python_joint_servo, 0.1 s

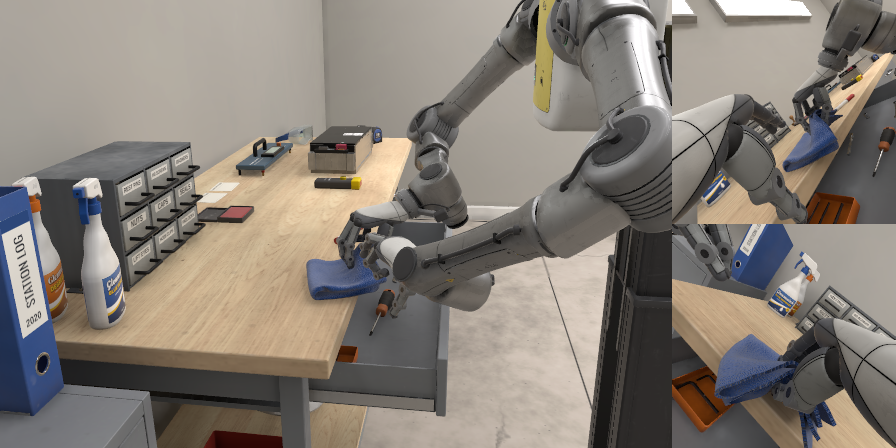R joints 42 22 -98 106 -25 -76 99, 476 84 198, 36 14 -92, 86 33 38, 7, tips 17 39 133, 25 62 135, 7 63 134, -11 46 62. L joints -2 72 -42 111 -159 -22 -153, 401 244 230, 44 -50 -75, -49 56 -67, 104, tips 9 10 133, 26 -112 135, 7 -113 135, -11 -44 71. Torso joints 924. Camera 282 1288 688, 18 -93 -32, -98 -18 -3
right.servo_j([0.734, 0.392, -1.711, 1.842, -0.430, -1.330, 1.723])
right.gripper.move(0.007)
right.move_thumb(0.017, 0.039, 0.133)
right.move_index(0.025, 0.062, 0.135)
right.move_middle(0.007, 0.063, 0.134)
right.move_ring(-0.011, 0.046, 0.062)
left.servo_j([-0.037, 1.256, -0.733, 1.931, -2.780, -0.392, -2.665])
left.gripper.move(0.104)
left.move_thumb(0.009, 0.010, 0.133)
left.move_index(0.026, -0.112, 0.135)
left.move_middle(0.007, -0.113, 0.135)
left.move_ring(-0.011, -0.044, 0.071)
torso.move(0.924)

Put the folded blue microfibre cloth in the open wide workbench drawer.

right.servo_j([0.799, 0.442, -1.706, 1.954, -0.378, -1.318, 1.676])
right.gripper.move(0.000)
right.move_thumb(0.017, 0.044, 0.132)
right.move_index(0.025, 0.058, 0.134)
right.move_middle(0.007, 0.059, 0.133)
right.move_ring(-0.011, 0.046, 0.061)
left.move_index(0.026, -0.113, 0.135)
left.move_middle(0.006, -0.113, 0.135)
